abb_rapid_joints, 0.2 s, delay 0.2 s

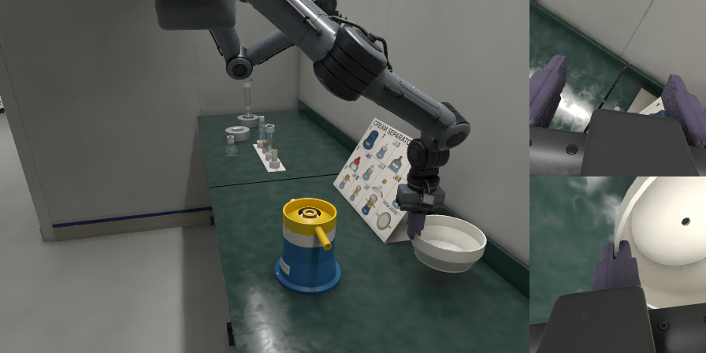R joints 40 41 -65 61 -61 -25 21, 469 -360 140, 0 0 -100, 97 -26 0, 2. L joints 16 22 -12 116 24 -94 14, 574 334 501, 61 25 -75, 40 -92 2, 94. Torso joints 767. Base. Camera -40 -1040 642, 18 89 -41, 98 -21 -2
T_ROB_R: MoveAbsJ [40.3,40.6,-65.5,60.8,-60.8,-24.6,20.7], vmax, fine, tool0;
T_ROB_R: g_MoveTo 1.9;
T_ROB_L: MoveAbsJ [16.5,22.3,-12.5,116.2,24.2,-93.8,14.4], vmax, fine, tool0;
T_ROB_L: g_MoveTo 94.0;
Set_torso [767.3];
Set_base [0.0,0.0,0.0];

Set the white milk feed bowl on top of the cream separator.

T_ROB_R: MoveAbsJ [39.9,47.7,-64.5,76.6,-66.8,-26.5,30.9], vmax, fine, tool0;
T_ROB_R: g_MoveTo 0.0;
T_ROB_L: MoveAbsJ [16.5,22.4,-12.5,116.2,24.2,-93.8,14.5], vmax, fine, tool0;
Set_base [0.0,0.1,0.0];
